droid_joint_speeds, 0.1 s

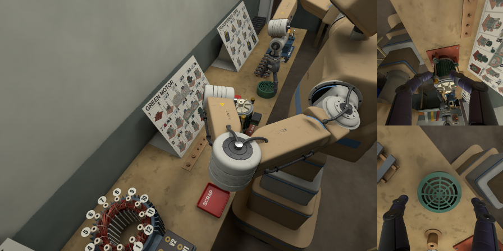R joints 104 40 -126 133 -62 -11 42, 266 -274 72, 0 0 -100, -71 71 0, 126, tips 0 -75 146, 0 74 147. L joints 111 61 -107 128 -57 19 -26, 310 211 203, -2 -49 -87, 99 -14 6, 33, tips 0 25 146, 0 -25 147. Torso joints 542. Base. Camera 124 745 862, 38 -54 -76, -87 -48 -9

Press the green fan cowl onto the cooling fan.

[0.00, 0.00, 0.00, 0.00, 0.00, 0.00, 0.00, 0.00, 0.000, 0.000, 0.000, 0.000, 0.000, 0.000, -0.18, 0.37, -0.04, -0.04, 0.15, -0.03, 0.09, 0.73, 0.000, 0.000, 0.000, 0.000, 0.000, 0.000, 0.000, 0.000, 0.000, 0.00]
